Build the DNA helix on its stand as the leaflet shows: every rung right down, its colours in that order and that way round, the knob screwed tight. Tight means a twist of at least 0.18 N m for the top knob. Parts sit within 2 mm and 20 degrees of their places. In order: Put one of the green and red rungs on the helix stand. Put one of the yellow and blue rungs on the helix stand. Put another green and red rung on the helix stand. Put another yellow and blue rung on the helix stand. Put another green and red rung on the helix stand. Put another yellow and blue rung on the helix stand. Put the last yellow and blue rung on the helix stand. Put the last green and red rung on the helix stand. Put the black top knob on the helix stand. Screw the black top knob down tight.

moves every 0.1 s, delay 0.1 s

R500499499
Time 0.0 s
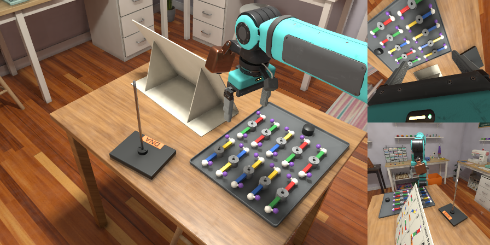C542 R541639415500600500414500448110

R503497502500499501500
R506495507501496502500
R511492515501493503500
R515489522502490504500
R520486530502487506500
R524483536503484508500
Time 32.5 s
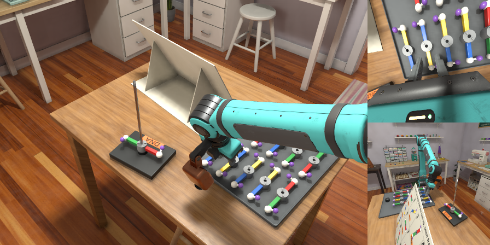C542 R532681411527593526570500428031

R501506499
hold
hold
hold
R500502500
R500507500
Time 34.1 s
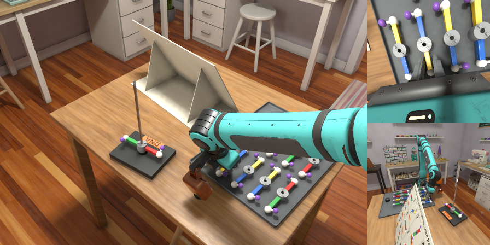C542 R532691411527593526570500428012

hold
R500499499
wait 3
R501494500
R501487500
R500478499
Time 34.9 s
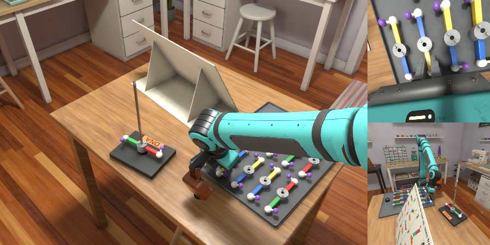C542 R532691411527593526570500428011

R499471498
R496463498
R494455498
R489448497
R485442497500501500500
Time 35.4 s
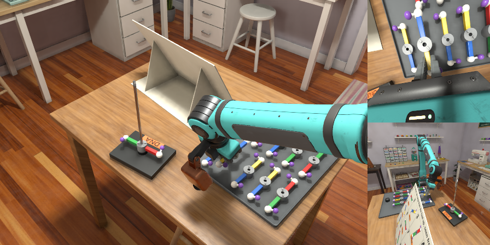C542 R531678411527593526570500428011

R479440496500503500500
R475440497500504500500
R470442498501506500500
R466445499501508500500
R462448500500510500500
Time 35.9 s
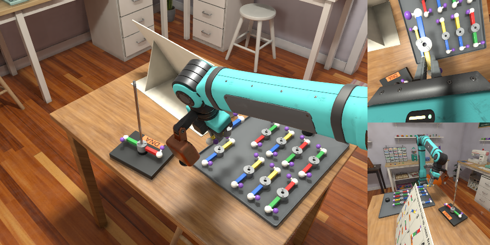C542 R522654410528593525567500426011

R460451502500511499500
R457454504500512499500
R455457506500514500500
R452460509500515500500
R450463512500516500500
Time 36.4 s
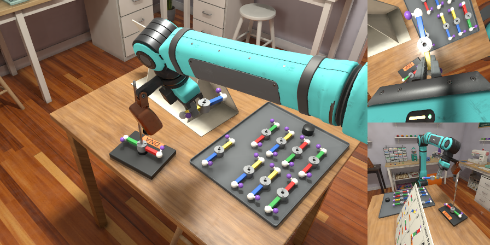C542 R504633411532593520554500416011

R447467514500517500500
R446471516500519500500
R445476518500520500500
R445480521500521500500
R449486521500520500500
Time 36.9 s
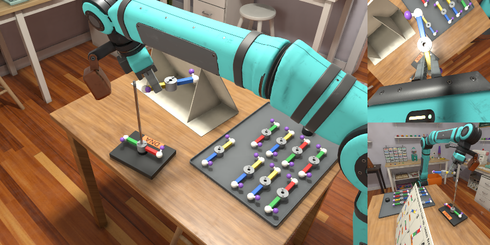C542 R481619417536593511530500405011

R454492520500518499500
R463499517500514499500
R470505514500510500500
R481509509
R490510505
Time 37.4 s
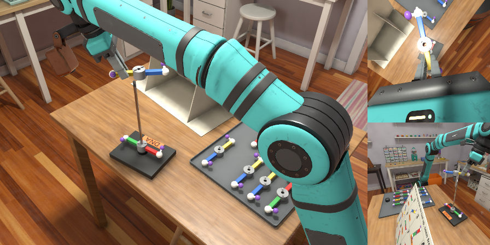C542 R462616425538593502506500400011

R497507502
R499505501
hold
hold
hold
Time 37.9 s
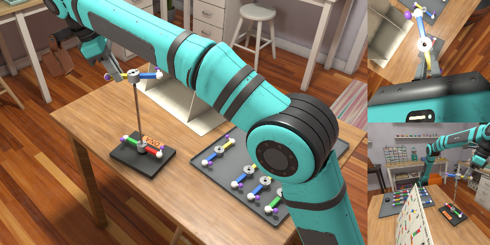C542 R459619427537593501504500400011

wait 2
R502500500
R502502499
R502503499
R501503499
R501503500
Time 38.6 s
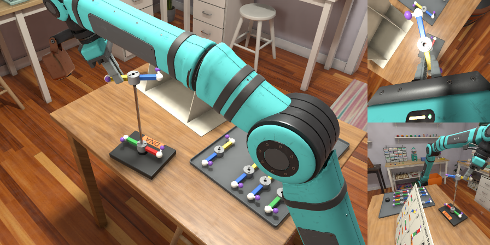C542 R459621426537593501504500400011

R501505500
R502506500
R502507499
R501506499
R501505500
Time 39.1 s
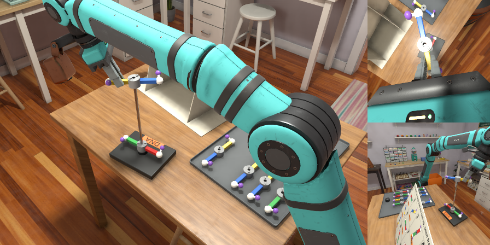C542 R459624427537593501504500400011

R501504500
hold
hold
hold
R502503499
R502508499
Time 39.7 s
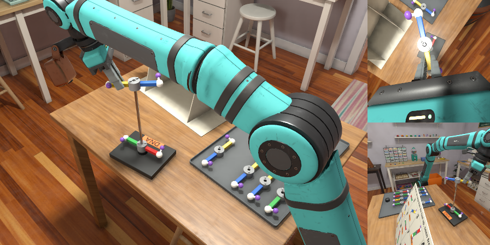C542 R459625427537593501504500400011

R501516499
R501522500
R501530500
R501536499
R501540499
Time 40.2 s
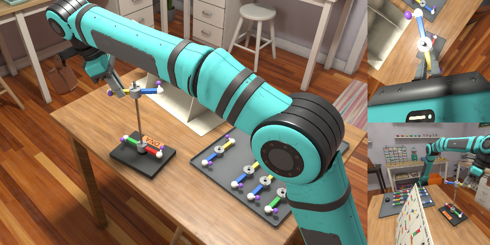C542 R459633427538593501504500400011

R501541499
R501541500
R501541500
R501541500
R501540499
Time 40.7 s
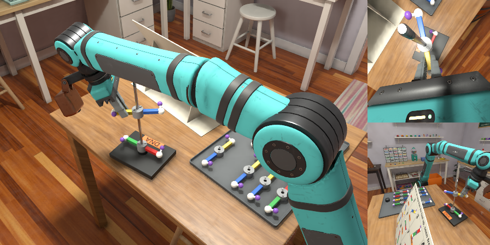C542 R459651427538593501504500400011

R502540499
R502539499
R501535499
R501530499
R501523499
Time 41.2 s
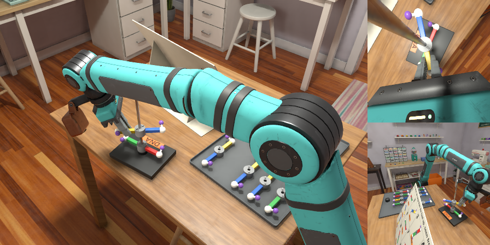C542 R459669427538593502504500400011

R501517499
R501509499
hold
hold
hold
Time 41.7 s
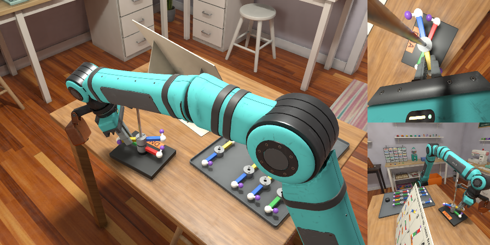C542 R459676427537593502505500400011

R501501499
R501503499
R501504499
R501503499
R501502499
R501501499
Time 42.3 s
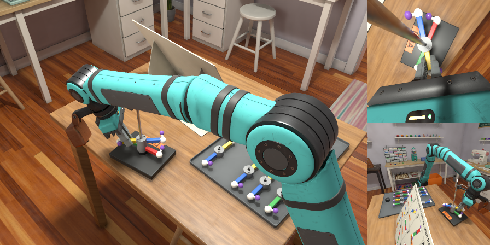C542 R459678427537593502505500400011

R501501500
hold
hold
R501501499500500500520
R501500499
hold
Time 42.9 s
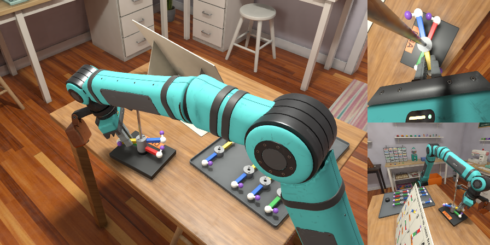C542 R459678426538592502505500400020

hold
hold
hold
R499492500
R495485499
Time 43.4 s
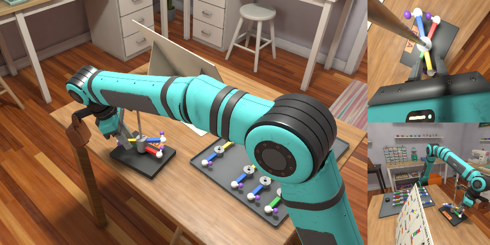C542 R459678426538593502505500400031

R490475496
R485468493
R481460485
R480454477500499500500
R485453467500496500500
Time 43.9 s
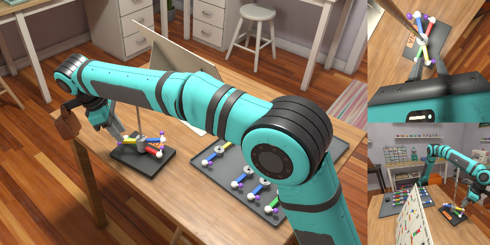C542 R453667424538593502505500400031

R495455461500493500500
R513463459500489500500
R530470461500487500500
R545480469500485500500
R554486477500485500500
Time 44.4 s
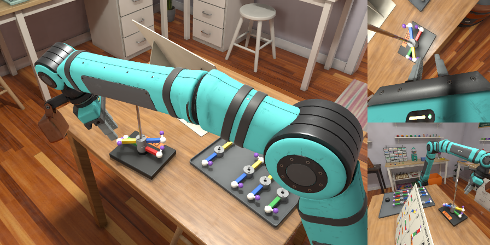C542 R455651408538592507518500402031

R559493487500485500500
R563496494500486500500
R564499500500487500500
R564500504500488499500
R562502509500489499500
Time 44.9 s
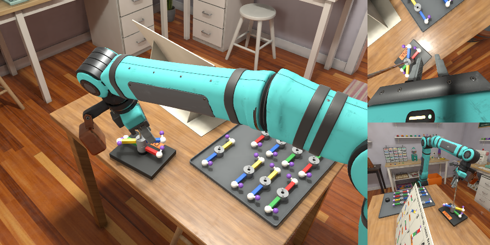C542 R481649403535592515539500408031

R561503512500489499500
R561505516500490500500
R561506518500490500500
R560507521500491500500
R559508523500491500500
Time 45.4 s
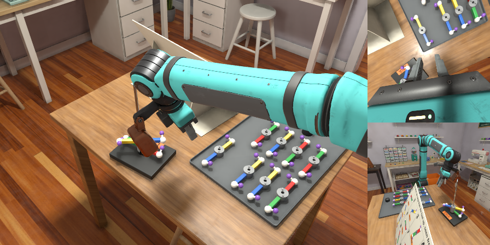C542 R507651409533592520553500415031

R557509525501491500500
R556510526501491500500
R555512527501492500500
R554514529500493499500
R552516530500494499500
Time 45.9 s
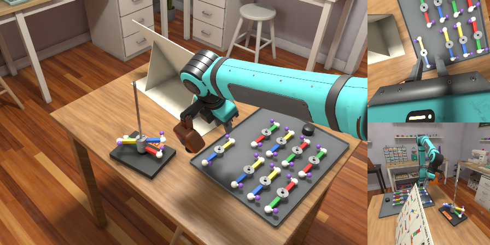C542 R531656420530592525564500423031

R550517531501494499500
R548521532501495500500
R547524532501496500500
R543531531
R539535529
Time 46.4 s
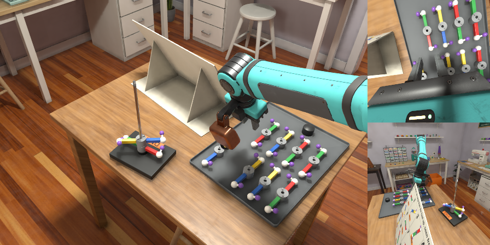C542 R552665433528592527569500428031

R529538523
R520537516
R511532508
R505527504
R502521501
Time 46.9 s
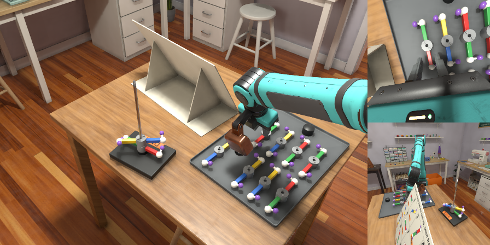C542 R562681441528592527570500428031

R501520500
R501518500
R500516499
R500512499
R500508499
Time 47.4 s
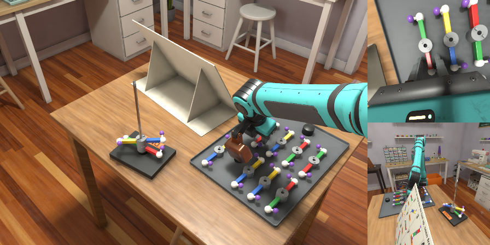C542 R563689441528592527570500428031

R501504499
hold
hold
R500499500500500500469
hold
